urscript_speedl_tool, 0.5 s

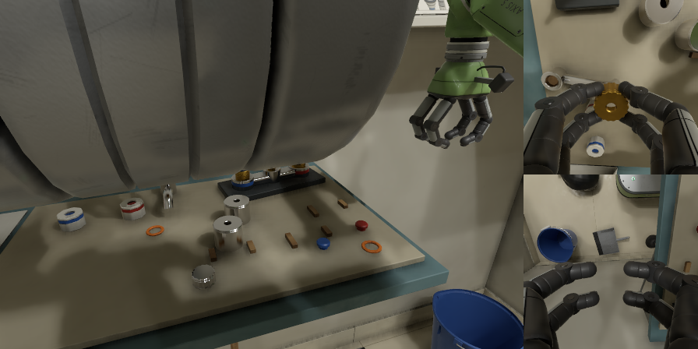R 338 198 558, 0 100 0, -97 0 -24, 26, tips 19 -21 131, 18 21 131, -18 21 130, -18 -21 130. L -186 218 542, -1 100 -1, 34 0 -94, 15, tips 19 16 145, 18 -15 146, -18 -15 145, -18 16 145. Base. Camera 336, -1 41 91, 100 3 0

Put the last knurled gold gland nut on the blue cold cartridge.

speedl(in_tool([0.000, 0.000, 0.000, 0.00, 0.00, 0.00]), a=5) # right
rq_move(202) # right
set_thumb([0.000, 0.000, 0.000]) # right
set_index([0.000, 0.000, 0.000]) # right
set_middle([0.000, 0.000, 0.000]) # right
set_ring([0.000, 0.000, 0.000]) # right
speedl(in_tool([0.175, -0.034, -0.049, 0.00, 0.01, -1.53]), a=5) # left
rq_move(254) # left
set_thumb([0.000, 0.002, 0.001]) # left
set_index([0.002, -0.002, 0.000]) # left
set_middle([0.002, -0.002, 0.000]) # left
set_ring([0.001, 0.002, 0.001]) # left
set_base([0.000, 0.000, 0.000])
